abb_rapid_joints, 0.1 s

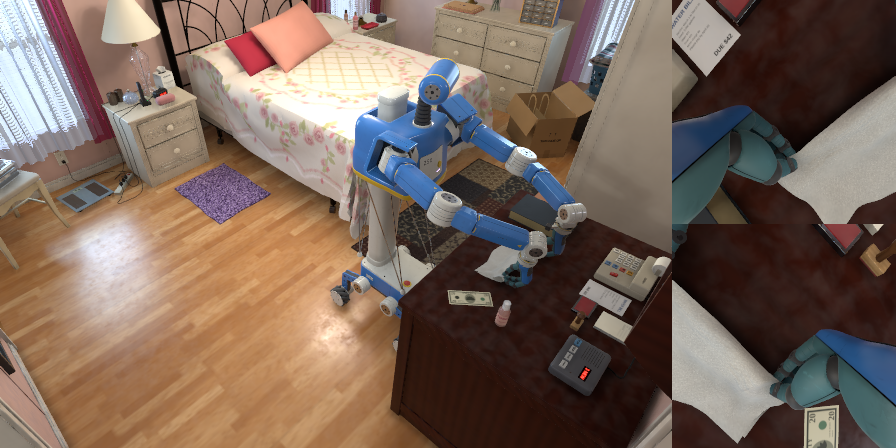R joints 83 38 -89 54 104 -83 31, 622 -163 870, -70 1 -71, 71 -1 -70, 0, tips 16 40 123, 20 55 125, 4 55 124. L joints 78 18 -61 37 78 -94 32, 634 54 869, -70 0 -71, -71 0 70, 0, tips 16 -42 123, 21 -55 125, 4 -54 124. Torso joints 568. Base. Camera 1011 -1387 2121, -55 51 -66, 69 72 -2
T_ROB_R: MoveAbsJ [83.3,38.3,-88.8,54.5,104.3,-82.6,30.8], vmax, fine, tool0;
T_ROB_R: g_MoveTo 0.0;
T_ROB_R: Set_thumb [15.9,40.4,123.2];
T_ROB_R: Set_index [20.3,55.0,125.2];
T_ROB_R: Set_middle [4.3,54.5,124.2];
T_ROB_L: MoveAbsJ [77.8,17.6,-60.7,36.9,77.8,-94.1,31.7], vmax, fine, tool0;
T_ROB_L: g_MoveTo 0.0;
T_ROB_L: Set_thumb [15.7,-42.1,122.7];
T_ROB_L: Set_index [20.6,-55.5,125.0];
T_ROB_L: Set_middle [4.2,-53.6,123.9];
Set_torso [568.0];
Set_base [0.0,0.0,0.0];

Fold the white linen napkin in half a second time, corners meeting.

T_ROB_R: MoveAbsJ [83.1,32.9,-88.6,43.7,106.1,-88.4,25.6], vmax, fine, tool0;
T_ROB_R: g_MoveTo 0.3;
T_ROB_R: Set_thumb [17.1,52.4,118.8];
T_ROB_R: Set_index [19.9,45.9,121.8];
T_ROB_R: Set_middle [4.5,51.1,122.6];
T_ROB_L: MoveAbsJ [81.8,10.5,-60.6,19.7,78.9,-95.4,23.0], vmax, fine, tool0;
T_ROB_L: Set_thumb [16.8,-52.8,118.6];
T_ROB_L: Set_index [20.0,-47.1,121.6];
T_ROB_L: Set_middle [4.3,-51.6,123.0];
Set_base [0.0,0.1,0.0];
